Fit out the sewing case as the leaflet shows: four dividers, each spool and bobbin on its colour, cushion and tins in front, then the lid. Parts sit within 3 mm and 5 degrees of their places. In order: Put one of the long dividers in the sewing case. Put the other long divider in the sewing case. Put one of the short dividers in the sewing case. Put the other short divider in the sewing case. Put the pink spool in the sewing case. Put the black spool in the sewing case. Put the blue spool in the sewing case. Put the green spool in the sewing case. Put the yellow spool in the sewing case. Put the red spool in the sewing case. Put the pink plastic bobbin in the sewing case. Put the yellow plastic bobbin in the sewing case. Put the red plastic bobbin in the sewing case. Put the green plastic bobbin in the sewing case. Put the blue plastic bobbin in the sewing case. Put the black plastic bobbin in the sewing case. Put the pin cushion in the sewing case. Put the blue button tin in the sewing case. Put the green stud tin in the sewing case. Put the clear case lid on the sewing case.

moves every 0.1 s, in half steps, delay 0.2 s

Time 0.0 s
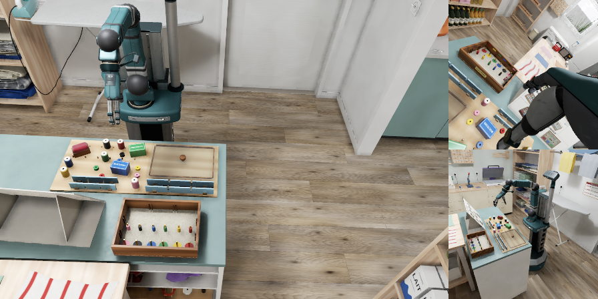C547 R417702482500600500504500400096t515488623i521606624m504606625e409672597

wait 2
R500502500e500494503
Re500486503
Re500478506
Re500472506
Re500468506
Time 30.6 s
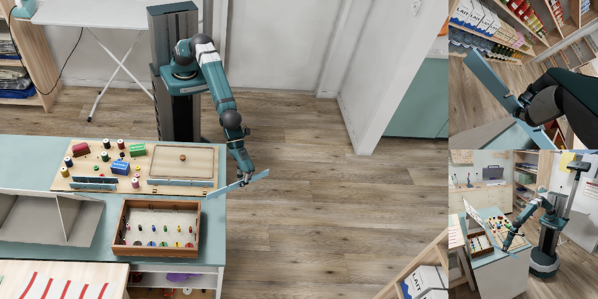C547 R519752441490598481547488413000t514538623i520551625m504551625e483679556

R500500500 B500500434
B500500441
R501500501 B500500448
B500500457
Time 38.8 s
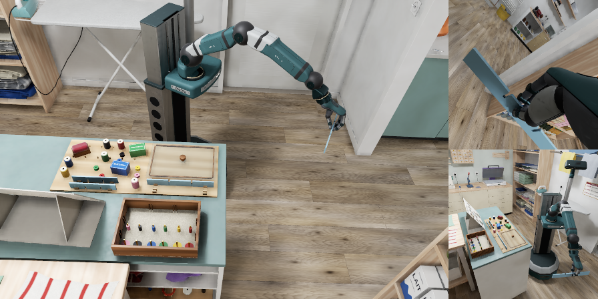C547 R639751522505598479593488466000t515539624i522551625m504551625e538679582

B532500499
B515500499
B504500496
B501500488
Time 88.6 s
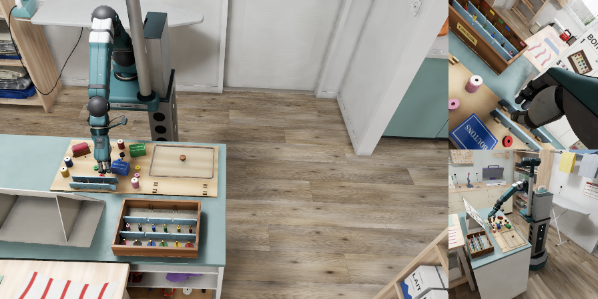C547 R398756460500600500503500400014t515532625i522561626m504561625e390660566

B523500500
B513500500
hold
hold
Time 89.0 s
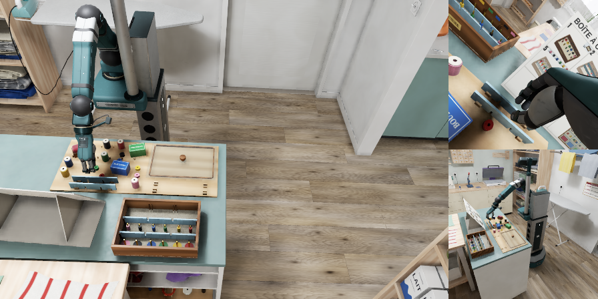C547 R387756460500600500503500400014t515532625i522561626m504561625e379660566

hold
hold
hold
hold
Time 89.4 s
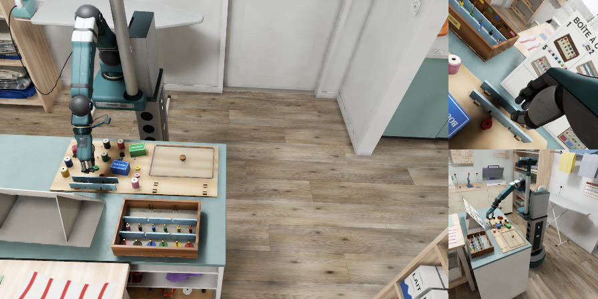C547 R387756460500600500503500400014t515532625i522561626m504561625e379660566

R500508500
R499516501
R499530501
R501542501
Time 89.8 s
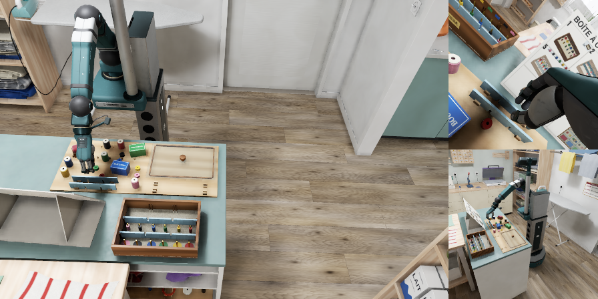C547 R387757460500600500503500400014t515532625i522561626m504561625e379661565

R501548501
R500544500
R500538500
R500532500
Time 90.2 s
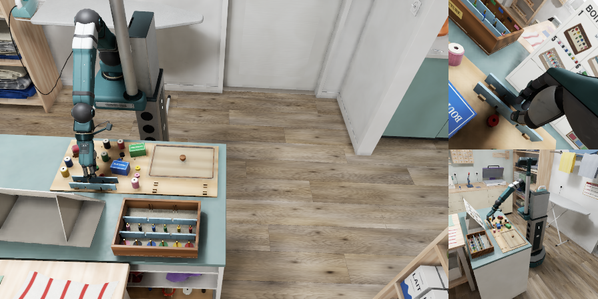C547 R387766460500600500503500400014t515532625i522561626m504561625e379663561

R501526499
R500516500
R500508500499498501500
Rm500502501
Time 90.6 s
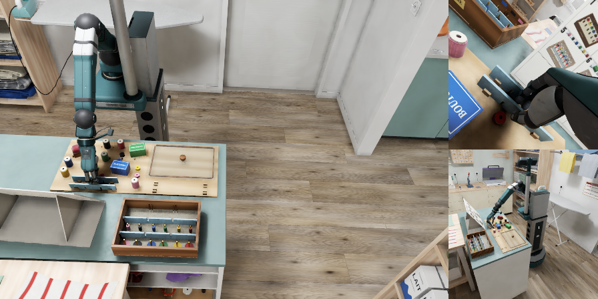C547 R387772460500600500503500400013t515532625i522561626m504559625e380665559

R500502500500500500500
hold
Rt500506500i499494500m500497501
hold
Rt500506499i500493499m500496500
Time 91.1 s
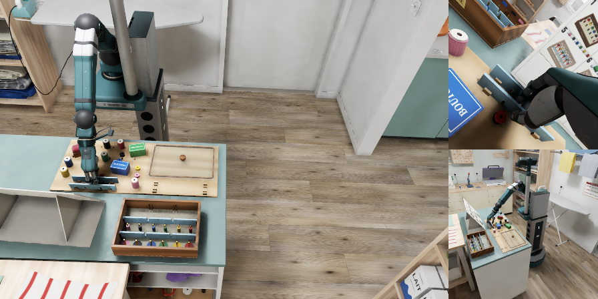C547 R387772460500600499504499400013t515532625i522561626m504559625e380666559

Rt500506500i500493500m500494500
Rt500501500i500499500
Rt501503498i500497498m500499499
Rt501511496i499492496m500498498
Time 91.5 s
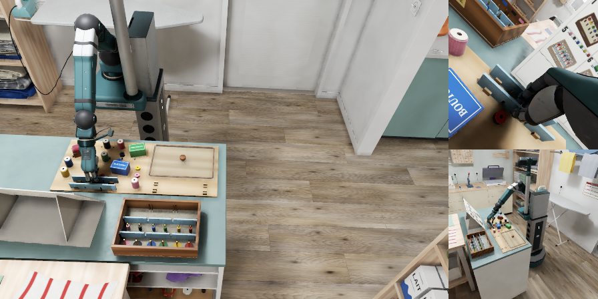C547 R387772460500600500504500400002t515538625i521555627m504554626e380666559

R501500501t502518493i499489494m500497497
Rt502519493i499488495m500496498
Rm500495497
R500500500
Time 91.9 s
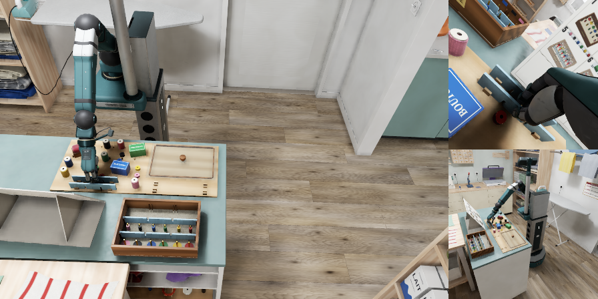C547 R387772460500600500504500400000t515539624i521554625m504554625e380666559

R500496500
R500492500
R500480500
R500468500
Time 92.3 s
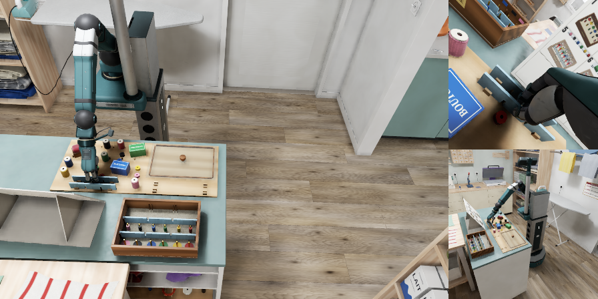C547 R387772460500600500504500400000t515539624i521554626m504554625e380665559

R500456500
R500450503
R500448503
R501448504
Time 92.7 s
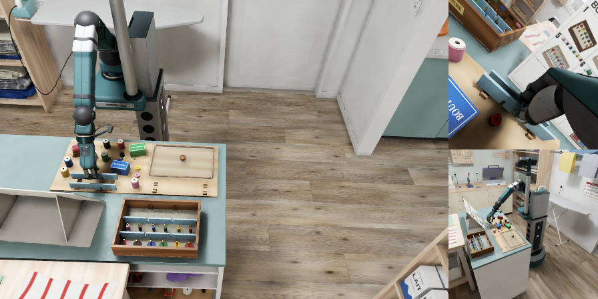C547 R387765460500600500504500400000t515539624i521554626m503554625e379662563

R501452501
R500458500
R500466497
R499476499
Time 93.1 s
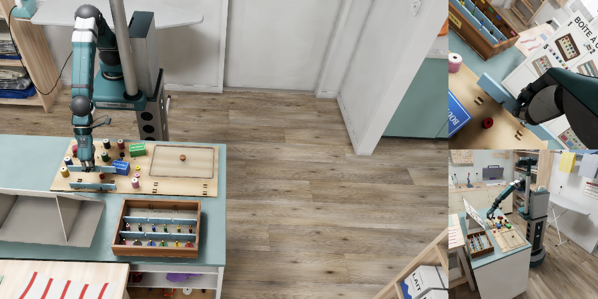C547 R387755461500600500504500400000t515539624i521554626m503554625e379659567

R500486500
hold
hold
Rt501517493i499487494
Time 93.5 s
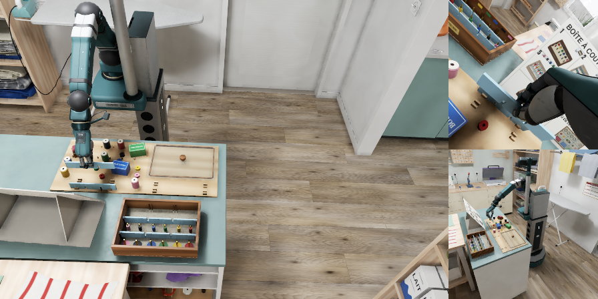C547 R387750460500600500504500400000t515539624i521554626m503554625e379658568

hold
B498500500
B493500500
B486500500
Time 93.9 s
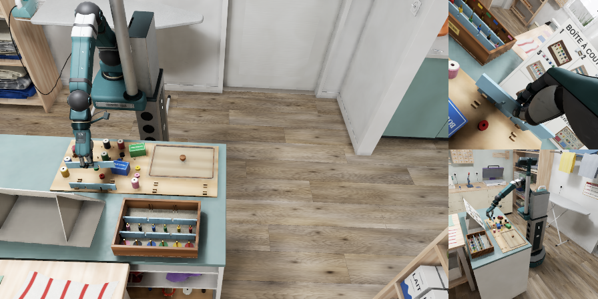C547 R387750460500600500504500400000t515539624i522553625m503555625e380658568

B477500500
B469500501
B462500501
B455500501
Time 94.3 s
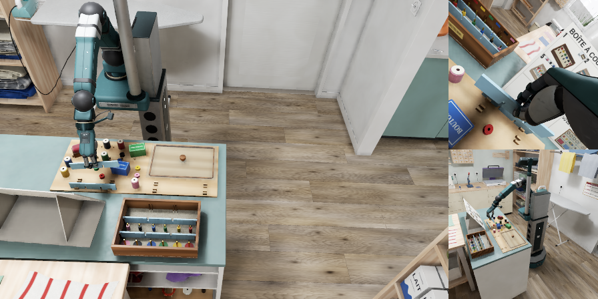C547 R394750460500600500504500400000t514539624i522553625m503555625e388658568

B448500500
B443500501
B438500501
B434500501
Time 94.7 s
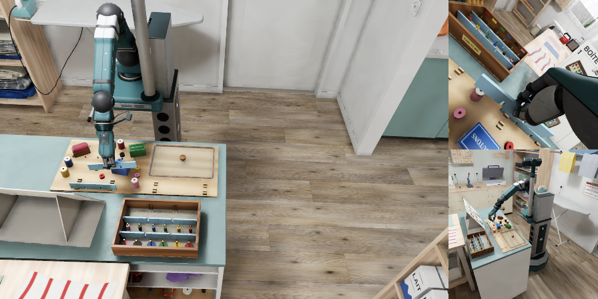C547 R414750460500600500504500400000t514539624i522553625m503555625e409658568

B430500501
B427500501
B426500501
B425500501
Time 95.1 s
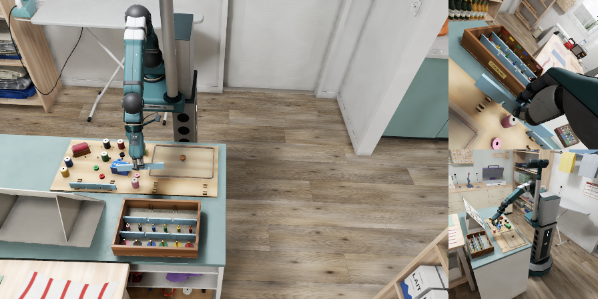C547 R442750460500600500504500400000t514539624i522553625m503555625e438658567

B425500501
B426500501
B428500501
B431500501
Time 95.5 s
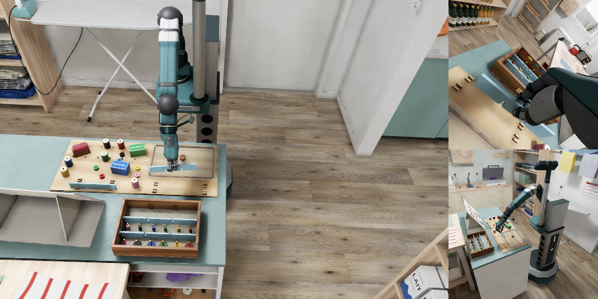C547 R474750459500600500505500400000t514539624i522553625m503555625e469658567

B434500501
B438500501
B444500501
B450500501
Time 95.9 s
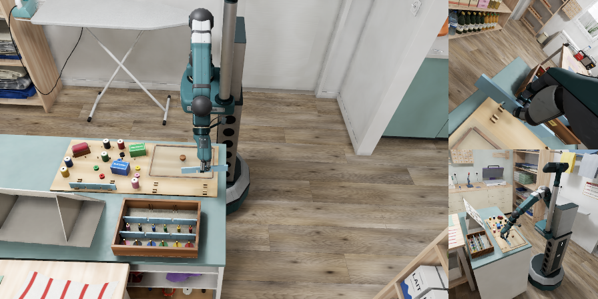C547 R503750459500600500505500400000t514539624i522553625m503555625e497658567

B456500501
B463500501
B471500501
Rt503517494m501493498 B478500500
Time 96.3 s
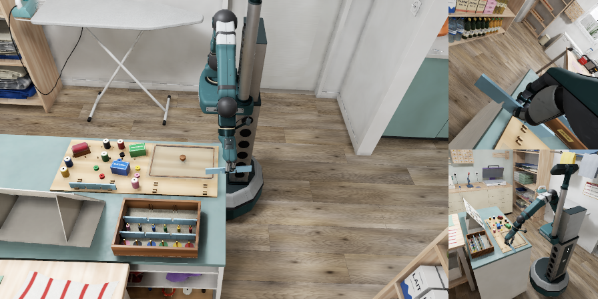C547 R523750459500600500505500400000t514539624i522553625m503555625e516658567

B486500500
hold
B498500497
B495500490
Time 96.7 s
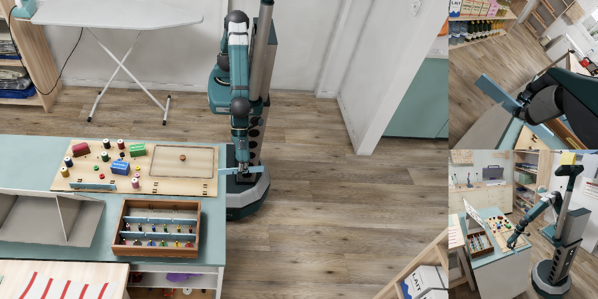C547 R532750459500600500505500400000t515539624i522553625m504554626e522658567

B491500483
B487500476
R497500500 B483500469
B479501462
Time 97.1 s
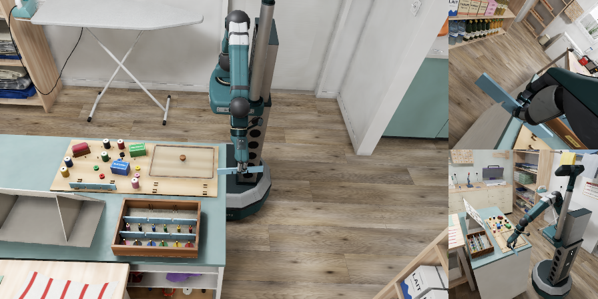C547 R529750459500600500502500400000t515539624i522553625m504554626e524658567

B476501456
B473501451
B470501446
B466502439
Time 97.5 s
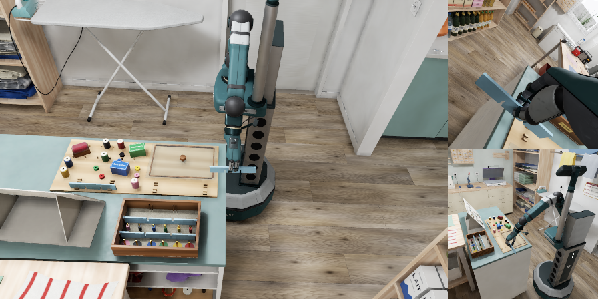C547 R520750460500600500491500400000t515539624i522553625m504554626e528658569

B463502434
R499498501 B461502430
B459503426
B457503421
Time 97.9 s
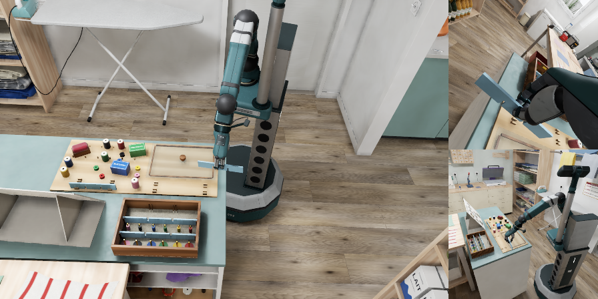C547 R508750464500600500473500404000t515539624i522553625m504554626e534658569

B455503420
R500500500 B453504418
B452504414
Rm501493496 B451504413
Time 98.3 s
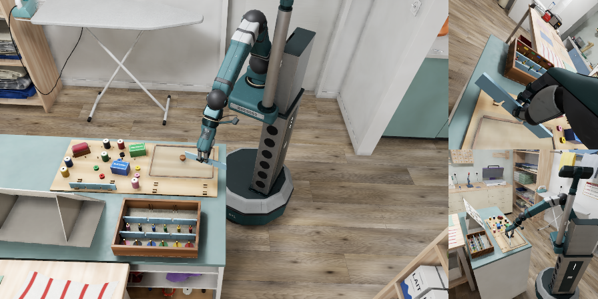C547 R493750472500600500452500412000t515539624i522553625m504554626e542658569

B451504413
B451504412
B451504412
B451504413
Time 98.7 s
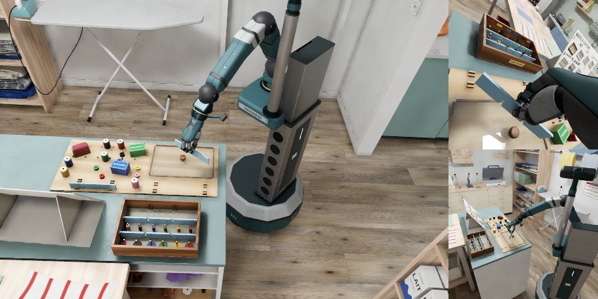C547 R478750485500600500431500427000t515539624i522553625m505554625e551658566

B452504414
B453504416
B454504418
B455504421
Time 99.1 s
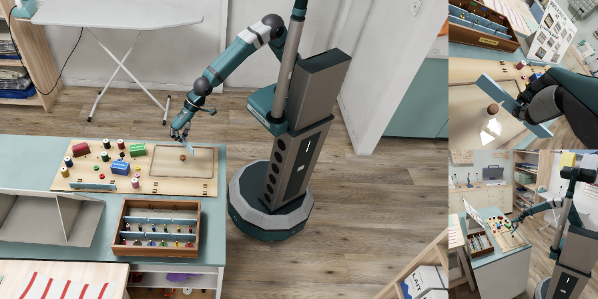C547 R468750501500600500415500447000t515539624i522553625m505554625e558658561

B457504425
B460503430
B463503435
R500500500 B465503438
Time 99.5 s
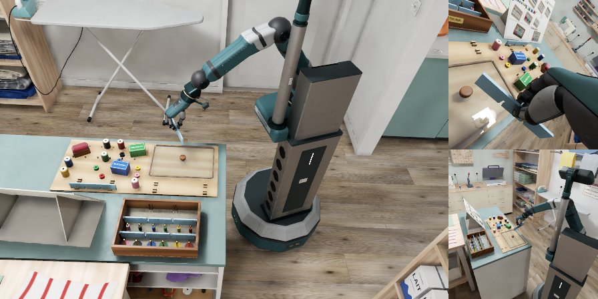C547 R462750517500600500405500468000t515539624i522553625m505554625e564658555

B468503443
B471502450
B474502457
R500500500 B477502461
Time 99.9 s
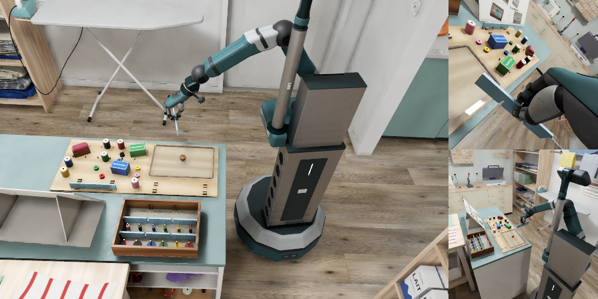C547 R460750530500600500401500485000t515539624i522553625m505554625e567658549

B481502467
B486501475
R500500500 B490501481
B493501486
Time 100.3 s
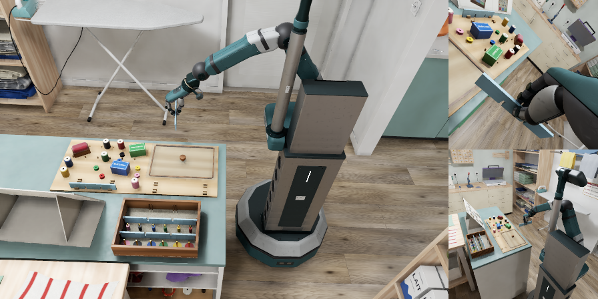C547 R460750538500600500400500496000t515539624i522553625m505554625e568658546

hold
B496501497
R500500500 B491501498
B482501499
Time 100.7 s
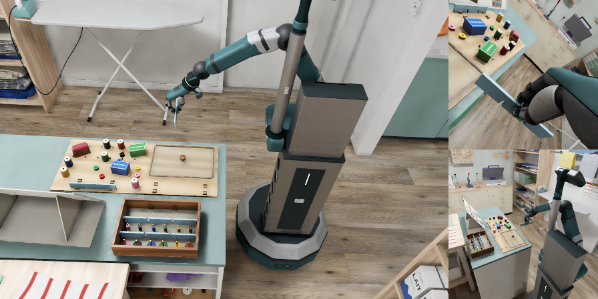C547 R460750539500600500400500499000t515539624i522553625m505554625e569658544

B474501503
B466501506
B458500508
B451500509
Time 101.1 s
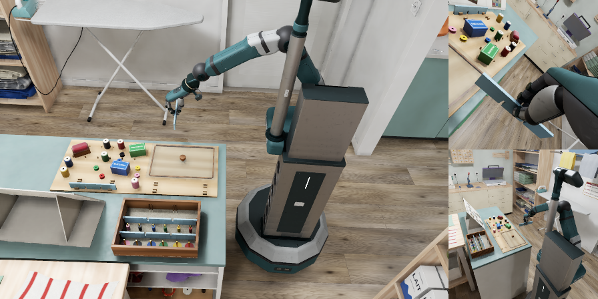C547 R460750534500600500400500500000t515539624i522553625m505554625e568659535

B445500509
B440499508
Rt503518493i498488495 B435499509
B431499507
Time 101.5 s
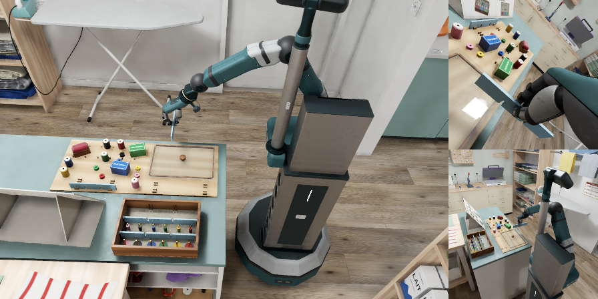C547 R459750513500600500400500500000t515539624i522553625m505554625e567659513

B428498506
B426498505
B426498503
B426498501
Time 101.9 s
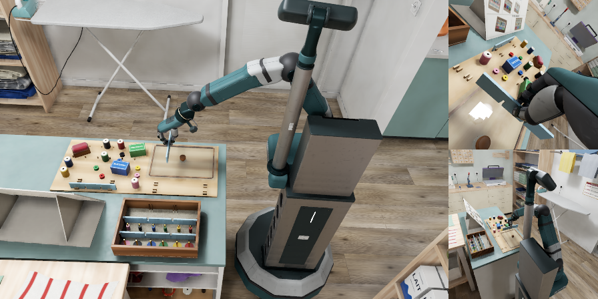C547 R457750482500600500400500499000t515539624i521553625m505554625e565659483

B426498501
B428499499
B431499498
B435499499
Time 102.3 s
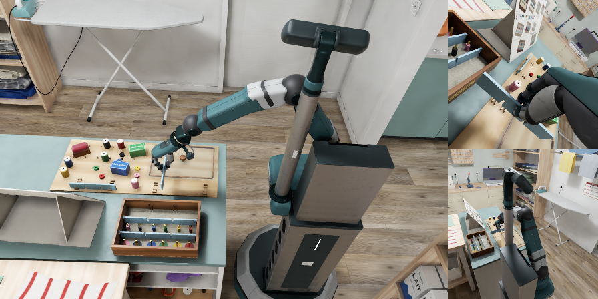C547 R456750450500600500400500498000t515539624i521553625m505554625e564659452

B440499499
B446499498
R501498501 B452499498
B459499498
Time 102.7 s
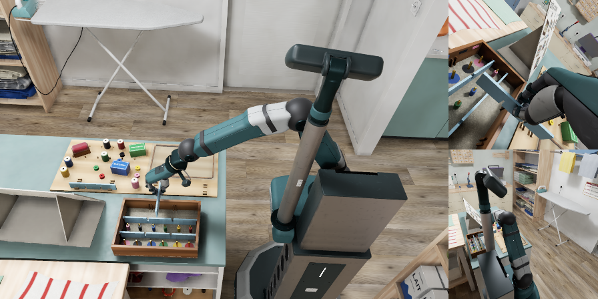C547 R455750423500600500400500498000t515539624i521553625m505554625e563659426

B466499498
B474499498
B483499498
B491499498
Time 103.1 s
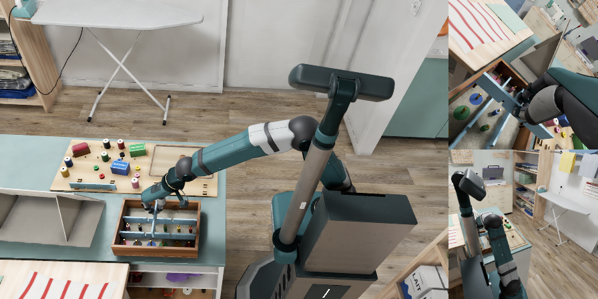C547 R455750407500600500400500498000t515539624i521553625m505554625e563658412

hold
hold
hold
hold
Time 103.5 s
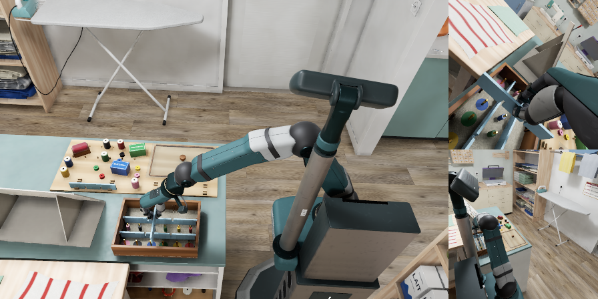C547 R455750405500600500400500499000t515539624i521553625m505554625e563658410

B498500500
B489500499
B476500499
B467500498
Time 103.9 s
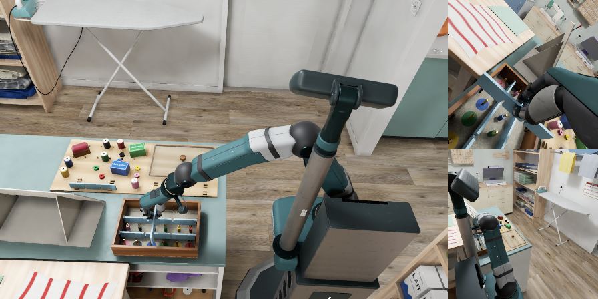C547 R455750404500600500400500499000t515539624i521553625m505554625e563658408

B469500495
B482500495
hold
hold
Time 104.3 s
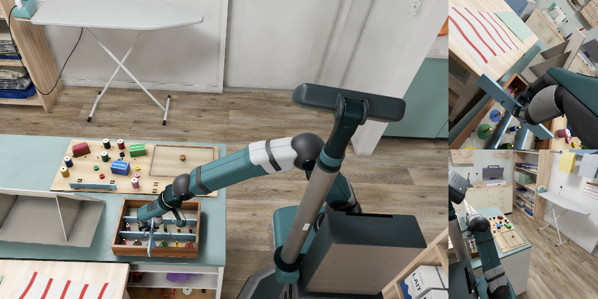C547 R454750391500600500400500498000t516539624i521553625m505554625e562658397

hold
hold
hold
hold
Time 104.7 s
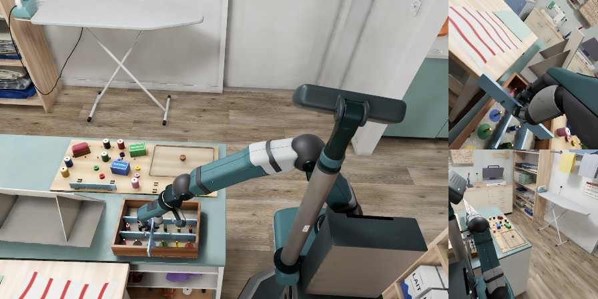C547 R454750392500600500400500499000t516539624i521553625m505554625e562658397

hold
R496502507
R490504515501500501500
R481508530503502503500
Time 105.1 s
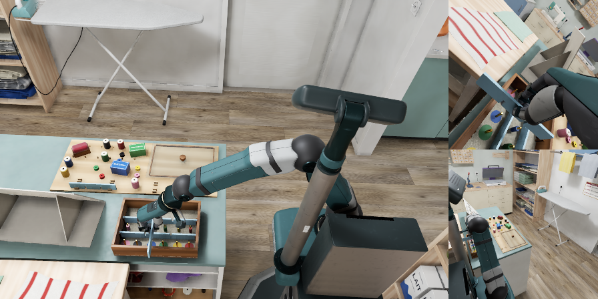C547 R454750392500600500400500499000t516539624i521553625m505554625e562659397

R476508541503502503500
R473508546506502503500
R476510549506502503500
R480514542504502504500
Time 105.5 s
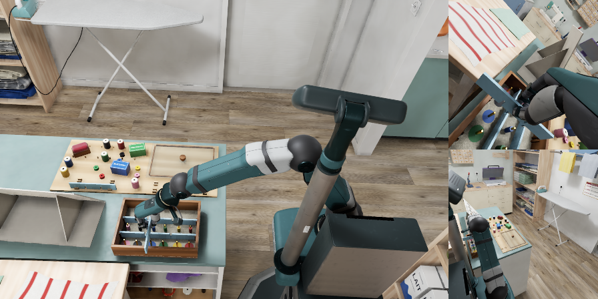C547 R450752399498600502400498500000t516539624i521553625m505554625e558661399

R483518531
R490518518
R497516508501500501500
hold
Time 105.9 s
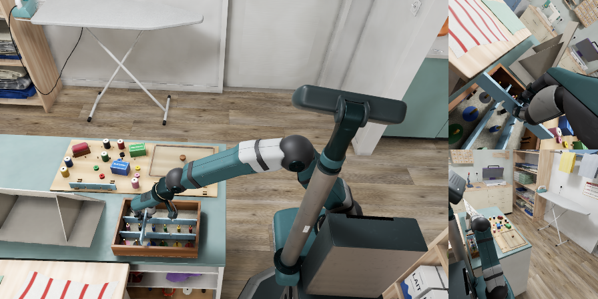C547 R445755406497600505400497501000t516539624i521553625m505554625e555664401

hold
R500500500
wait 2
R500504500
R501508501
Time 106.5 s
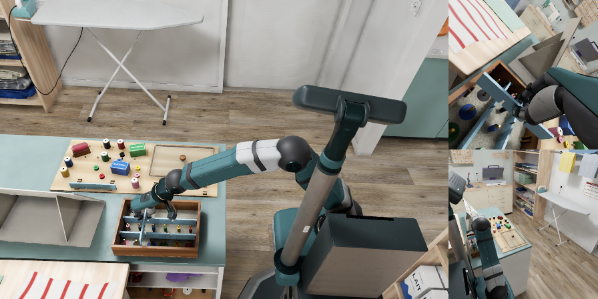C547 R445757407496600505400496501000t516539624i521553625m505554625e554664402

R501512501
R501510499
R501510499
R500508500
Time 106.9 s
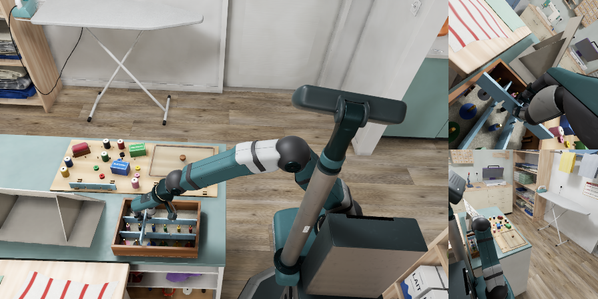C547 R445759407496600505400496501000t516539624i521553625m505554625e554665402

hold
hold
hold
R500502500t503517493i499489495
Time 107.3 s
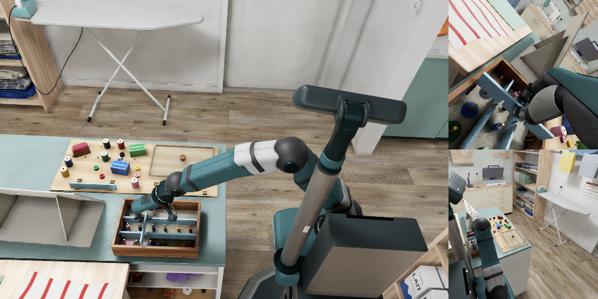C547 R445760407496600505400496501000t516539624i521553625m505554625e553665402

R500506500
R500510500
R500512500
R499512501
R499510501
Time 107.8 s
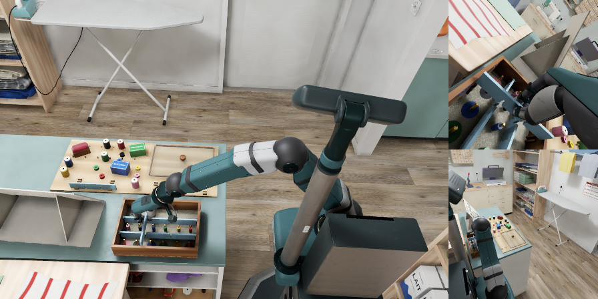C547 R445762407496600505400496501000t516539624i522553625m505554625e552666402

hold
hold
hold
R500500500
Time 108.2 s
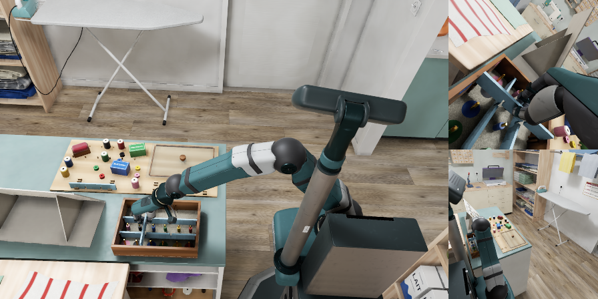C547 R445763407496600505400496501000t516539624i522554625m505554625e552667402

R501502499
R501502499501498499500
hold
R500500497
hold
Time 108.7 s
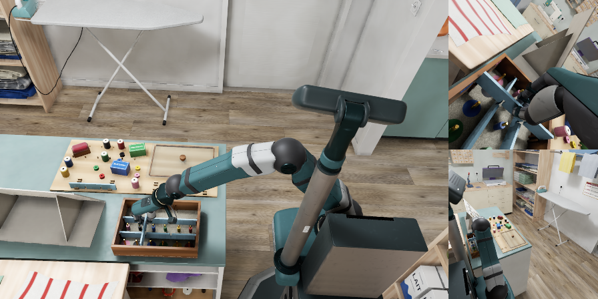C547 R445763407497600506400497500000t516539624i522554625m505554625e552667402

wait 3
R501502501
R501504501
R501506501
R500506500
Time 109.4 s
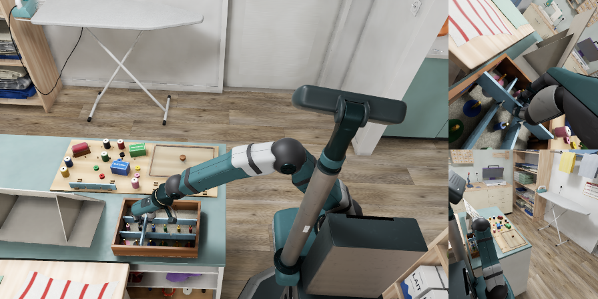C547 R445764407497600506400497500000t516539624i522554625m505554625e551667402

R500506500
R500504500
R501504501
hold
